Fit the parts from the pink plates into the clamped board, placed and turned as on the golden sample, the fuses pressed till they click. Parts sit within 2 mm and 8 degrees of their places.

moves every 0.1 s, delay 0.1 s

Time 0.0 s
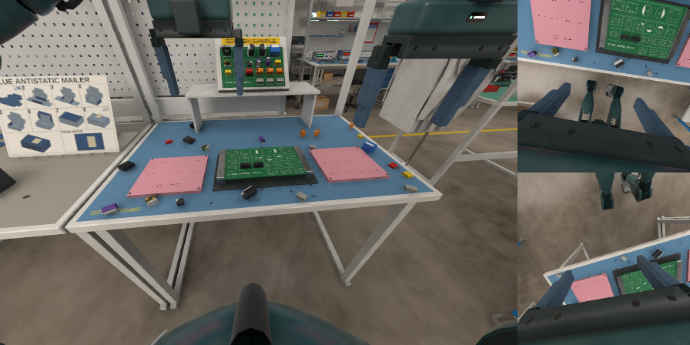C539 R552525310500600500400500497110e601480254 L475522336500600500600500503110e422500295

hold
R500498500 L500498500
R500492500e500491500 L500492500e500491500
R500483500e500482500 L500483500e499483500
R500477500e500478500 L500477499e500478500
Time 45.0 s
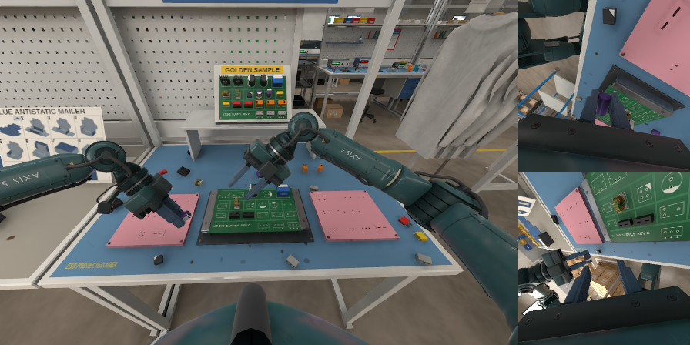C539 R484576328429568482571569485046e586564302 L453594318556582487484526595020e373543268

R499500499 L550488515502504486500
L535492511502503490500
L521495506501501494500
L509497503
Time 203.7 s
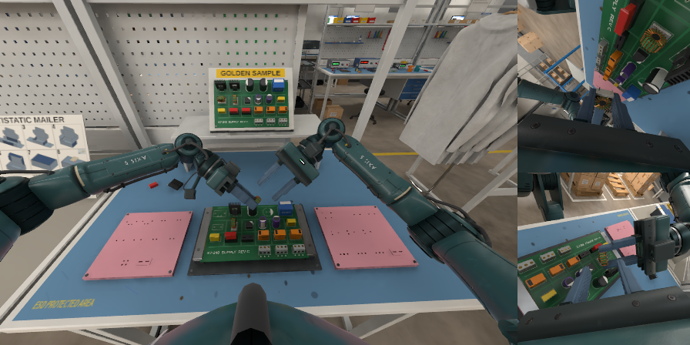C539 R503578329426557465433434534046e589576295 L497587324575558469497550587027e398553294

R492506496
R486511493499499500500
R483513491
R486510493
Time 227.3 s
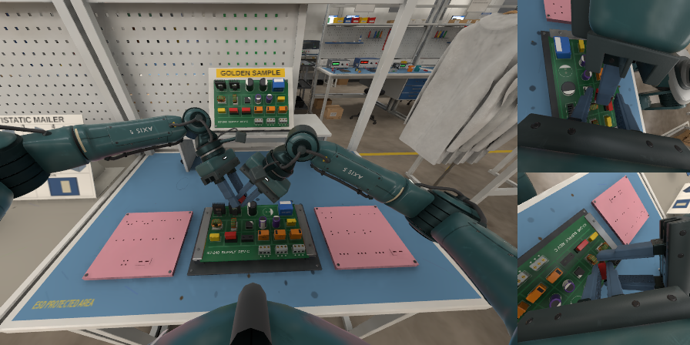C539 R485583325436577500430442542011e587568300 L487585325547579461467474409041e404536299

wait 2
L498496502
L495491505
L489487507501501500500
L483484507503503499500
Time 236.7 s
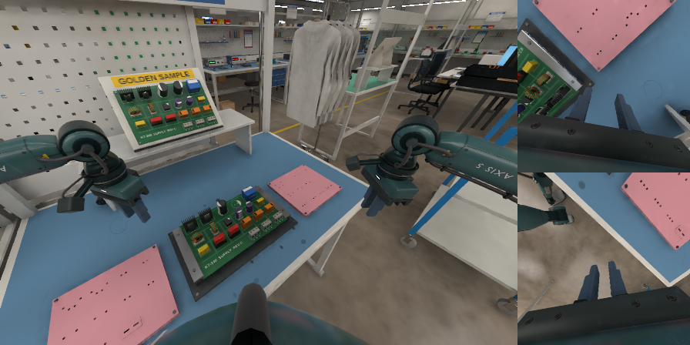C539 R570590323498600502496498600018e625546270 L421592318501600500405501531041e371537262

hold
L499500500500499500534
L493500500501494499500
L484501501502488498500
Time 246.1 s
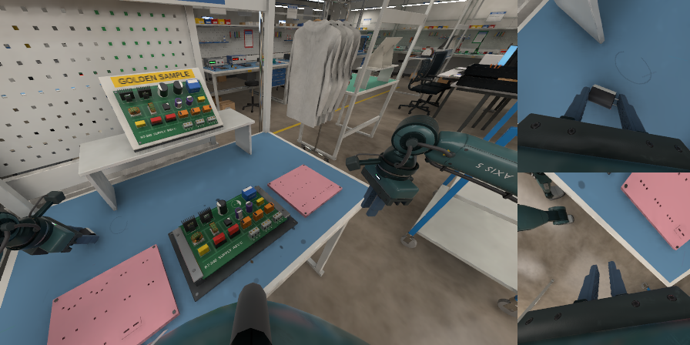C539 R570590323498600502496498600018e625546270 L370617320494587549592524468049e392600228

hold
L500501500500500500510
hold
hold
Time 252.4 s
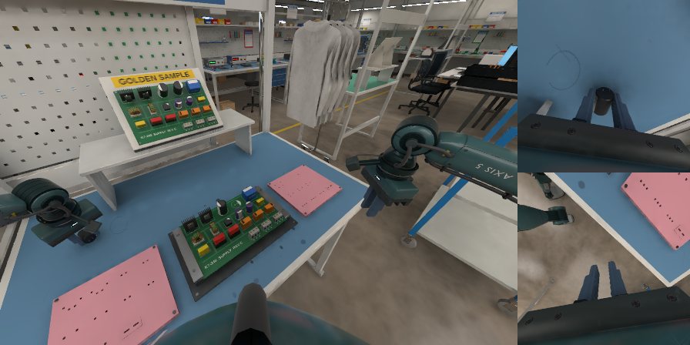C539 R570590323498600502496498600018e625546270 L371619319477596512452499412028e365547242

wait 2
R491499501498504502536 L501496500
R480497502495510506500 L502491499
R462495503491518510500 L503482499
R446493504486526513500 L507475498500501500500
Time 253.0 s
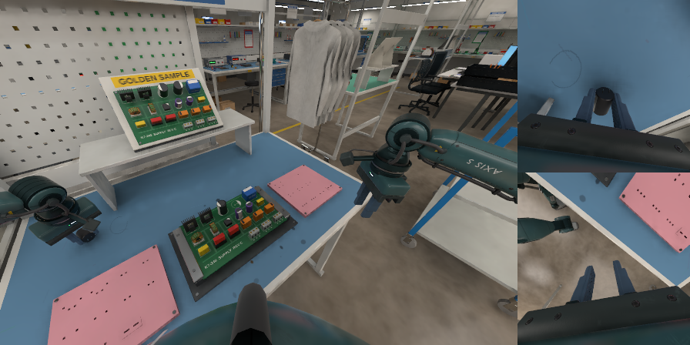C539 R564589324492600497507503600037e623547273 L372616319477596512452499412028e365547242

R435491506482531515500 L516474498499506498500
R430489507478533515500 L527476499499512494500
R427489506474533513500 L542481501499522491500
R428488506472532511500 L555487502499530488500
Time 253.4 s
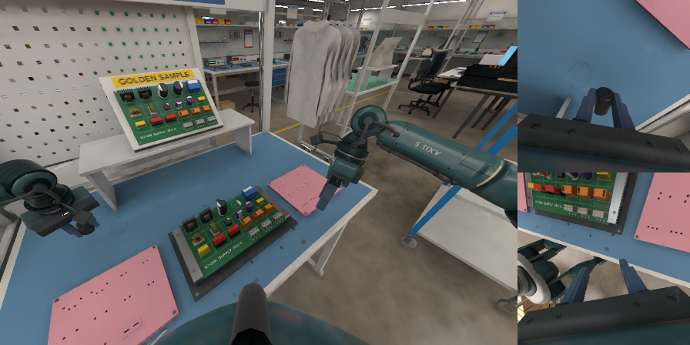C539 R535585326464591477545538581054e612551287 L381605318484598514441502420028e365544240

R428488506470530510500e463509527 L565490503500535486500e501500510
R430488507469527509500 L568491503503537485500e502500512
R437490505471523507500 L570490504507538485500
R449493503475517505500 L569491503509537485500
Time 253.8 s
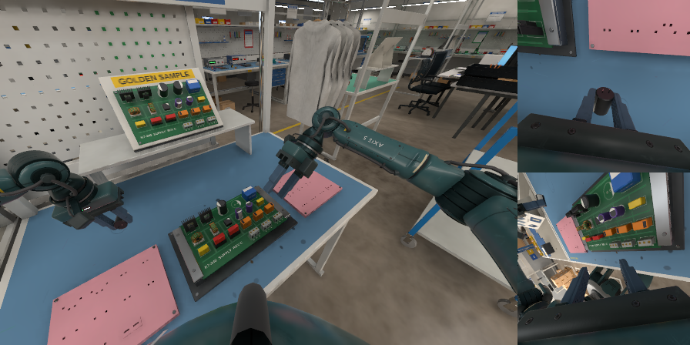C539 R501579328437566458562575524054e591557302 L413600320517597518408522468028e366545245

R466497501484510503500 L570490503512537486500
R481500500492505501500 L569489504514536486500
R493501499 L570489503517535486500
L570489503520534485500e509512523
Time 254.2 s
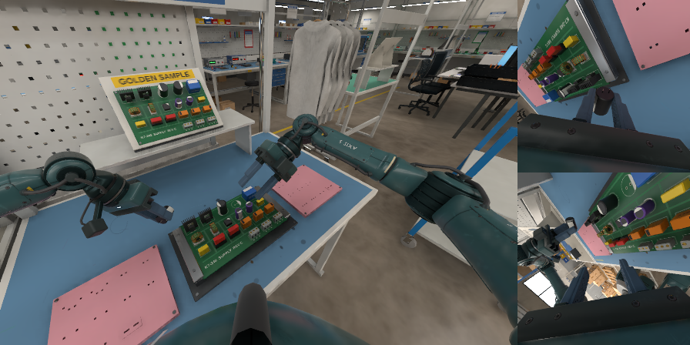C539 R491578328431557454562579505054e584559304 L443596321546586520413541526028e368550254

L569489503522532485500e511513525
L567488503524530486500
L563489503524526487500
L555490502523521488500
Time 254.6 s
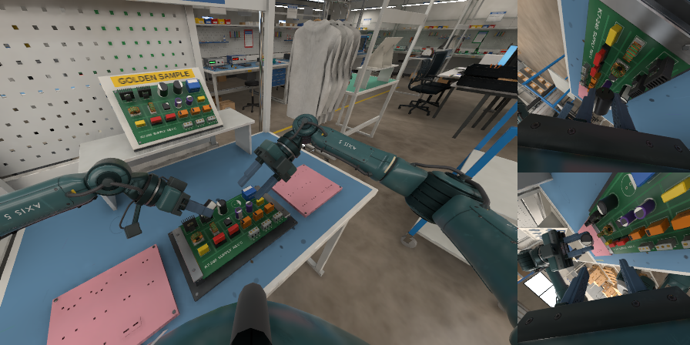C539 R491578328431557455562579505054e585559304 L469591322569570519440539570028e372554263

L539492502517515491500
L524495502511509494500
R499500500 L511498501506504497500
hold
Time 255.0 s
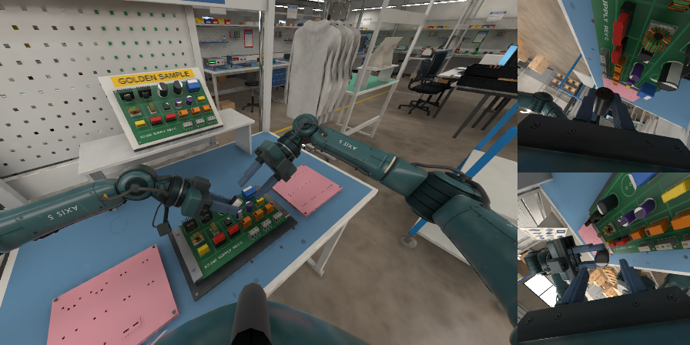C539 R491578328431557455562579505054e585559304 L484588323580557519460527587028e378561270

L500500500
hold
R500501500500500500490
R497503498500500499500
R492505495500499498500
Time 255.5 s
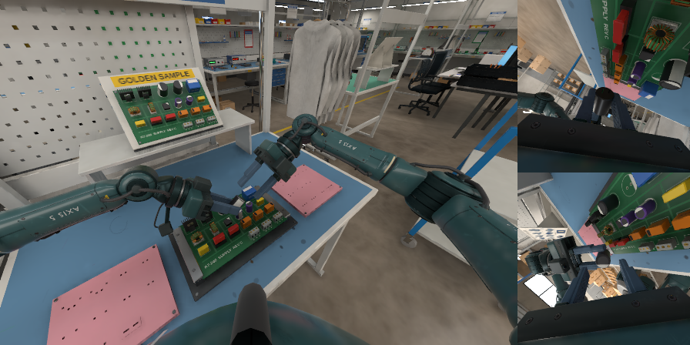C539 R491578328431557455562579505049e585559304 L484588323580557519460527588028e378561270

R487509491501499498500
R484513489501499498500
R487511490
R493507495
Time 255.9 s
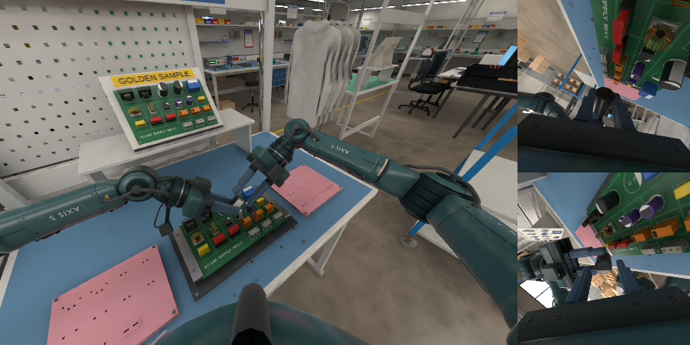C539 R485582325434559454564577507044e582560305 L484588323580557519460527588028e378561271

R497503498
R499501499
hold
R500500500500500500460
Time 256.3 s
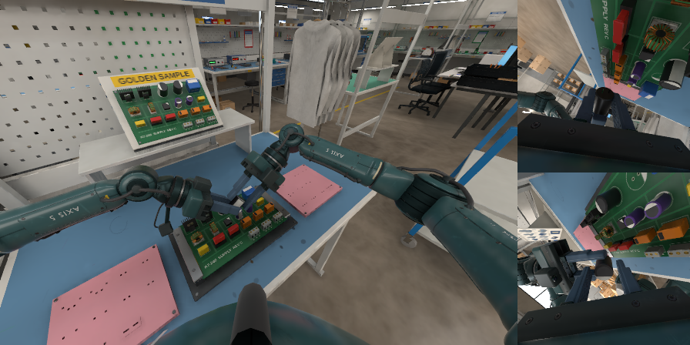C539 R483584324434559454564577507044e581561305 L484588323580557519460527588028e378561270

R500500500500500500460
R500500500500500500460
hold
hold
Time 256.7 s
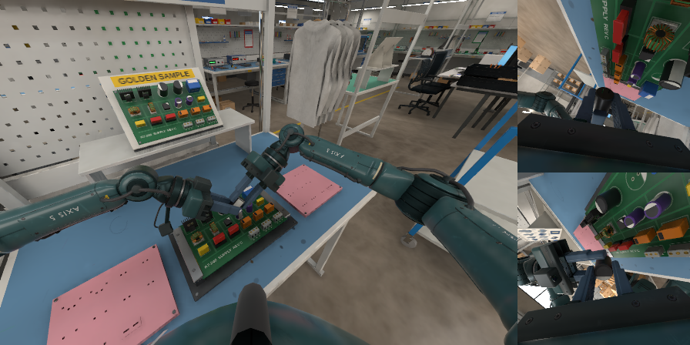C539 R483584324434559454564577507029e581561305 L484588323580557519460527588028e378561270

hold
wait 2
L500500500500500500514
L500500500500500500512
hold
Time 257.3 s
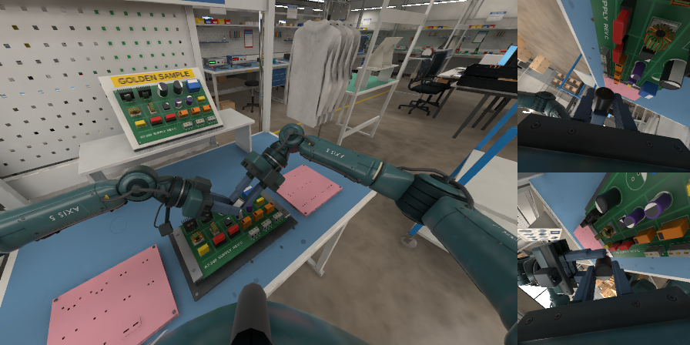C539 R483584324434559454564577507028e581561305 L484588323580557519460527588037e378561271

hold
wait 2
L496497499
L489492497
R500500501502499500500 L479490496499500502500
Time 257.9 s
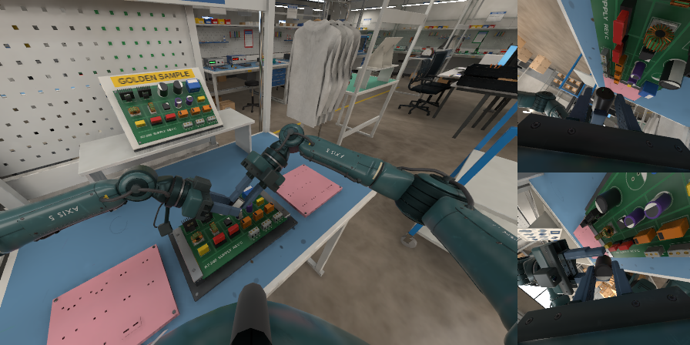C539 R483584324434559454564577507028e581561305 L483588323580557519460527588040e378561270

R499501502506496500500 L469490495497499506500
R498503505513490501500 L457495495494498514500
R498505509522483502500 L445504495491496523500
R497507514529476503500 L433510497488494530500
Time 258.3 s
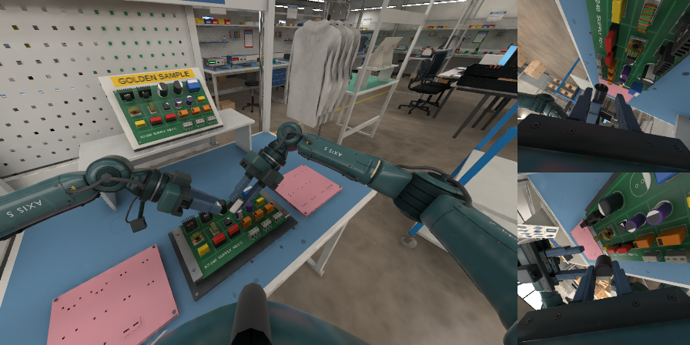C539 R483584325437563456562576519028e579560306 L470584321573566517456526586040e373555263

R496508515532471502500 L427514497487493535500e497480499
R496508516532467501500 L425514497487493537500
R497508517531464500500 L430512497489493535500
R497508517530462498500 L442509497492493529500
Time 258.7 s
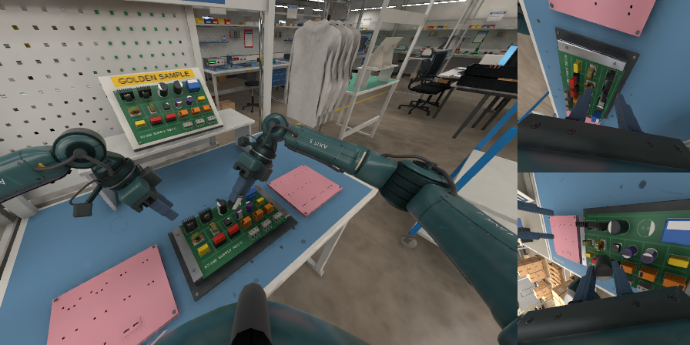C539 R481588331452581466540555573028e571555309 L440589319532594508438515577040e371547261

R497507517527461497500 L461505498495495520500
R497507517524459495500 L479503499497498512500
R497506517522458494500 L492502500
R496506517520458492500
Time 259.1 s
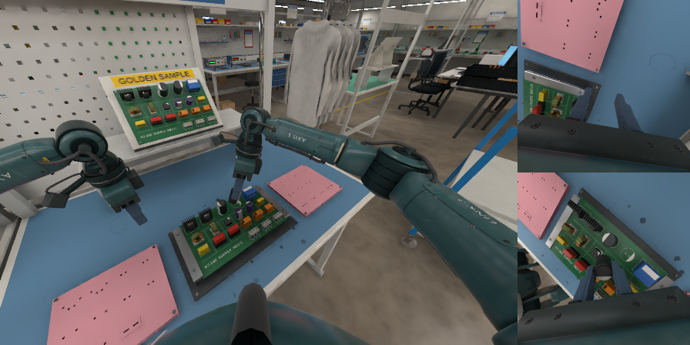C539 R480591338473594481488517598028e560549311 L422591318501600500430501571040e371546263

R497507516517459490500
R497510514513464491500 L500500500
R498514510509474493500
R499516506505484495500
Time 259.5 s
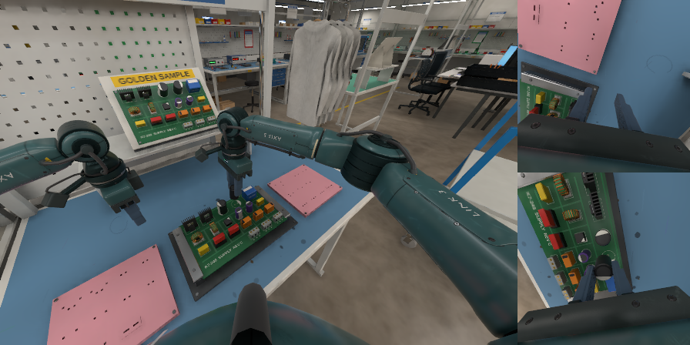C539 R478595345493600496435498576028e549544311 L421592318500600500430500571040e371546263

R500516503502493498500
R500513501
R500509500
R500504500
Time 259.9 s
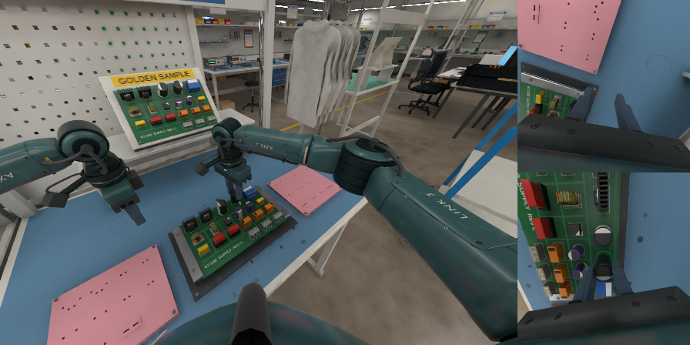C539 R478601347498600501424498565028e546546311 L421592318500600500430500571040e371546263

hold
hold
R500501500
R500501500499499500500
R500502500
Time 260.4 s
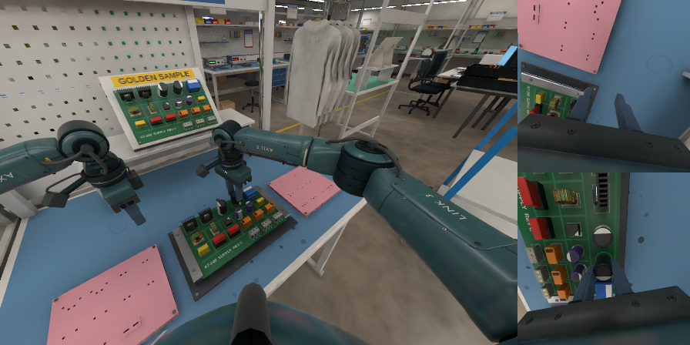C539 R478603347498600501424498565028e546547311 L421592318500600500430500571040e371546263

R499503500
R500504500
R500504500
R500505500
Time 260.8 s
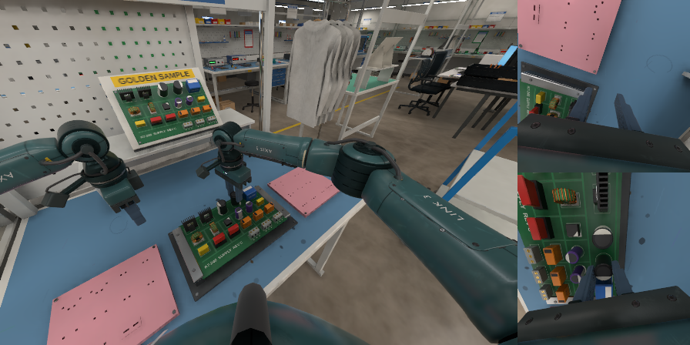C539 R478604347498600500424499565028e546547311 L421592318500600500430500571040e371546263

R500508500
R500500501
R500500500
hold
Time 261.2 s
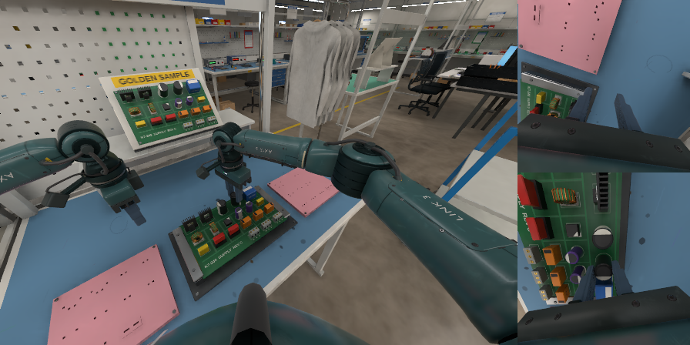C539 R478604347498600500424499565028e545547311 L421592318500600500430500571040e371546263

hold
hold
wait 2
R501501501
R502502501
